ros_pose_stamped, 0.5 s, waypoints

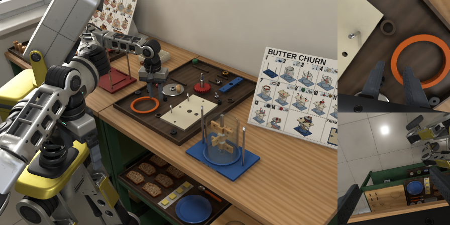R 249 -198 332, 0 0 -100, -91 41 0, 110. L 156 451 76, 0 0 -100, -100 -7 0, 30. Base. Camera 756 -806 970, -33 75 -58, 93 35 -7
right_pose: {position: {x: 0.2494, y: -0.1984, z: 0.3315}, orientation: {x: 0.544, y: -0.839, z: 0.001, w: 0.001}}
right_gripper: {position: 0.1100}
left_pose: {position: {x: 0.1561, y: 0.4515, z: 0.0762}, orientation: {x: -0.731, y: 0.683, z: -0.001, w: 0.002}}
left_gripper: {position: 0.0305}
base: {forward: 0.0000, left: 0.0000, turn_left: 0.000}

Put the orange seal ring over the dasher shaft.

right_pose: {position: {x: 0.2495, y: -0.1984, z: 0.3316}, orientation: {x: 0.544, y: -0.839, z: 0.001, w: 0.001}}
left_pose: {position: {x: 0.1541, y: 0.4537, z: 0.0406}, orientation: {x: -0.731, y: 0.683, z: -0.001, w: 0.002}}
left_gripper: {position: 0.0265}
